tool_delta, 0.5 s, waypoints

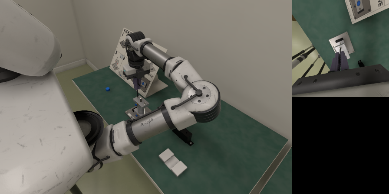R -37 495 636, 0 100 1, 88 0 47, 4. Base. Camera 669, 1 66 75, 100 -1 0

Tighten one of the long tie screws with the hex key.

R500500501500500513496 B500500500
